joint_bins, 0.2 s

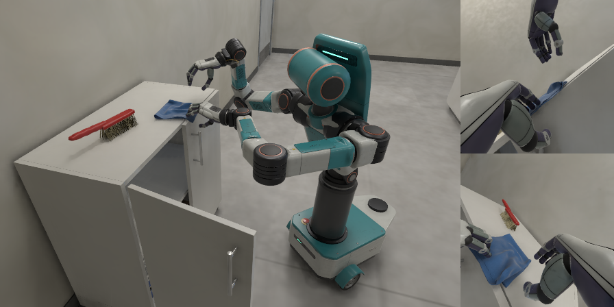R joints 33 67 52 132 66 -104 28, 458 -456 889, 39 -11 -91, 88 -23 41, 48, tips 15 16 122, 21 79 123, 4 79 123, -12 79 119, -27 81 107. L joints 113 -4 -92 106 4 -58 89, 511 -347 789, 45 -60 -66, -40 53 -75, 51, tips 15 -15 122, 21 -81 123, 4 -81 123, -13 -80 119, -28 -81 106. Torso joints 59. Camera 910 729 1350, -39 -75 -54, -89 46 0

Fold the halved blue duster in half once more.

128 129 128 128 128 128 128 131 128 128 128 128 128 128 128 128 128 128 128 128 128 128 128 108 130 129 132 91 125 129 137 128 128 128 128 128 128 128 128 128 128 128 128 128 128 128 127
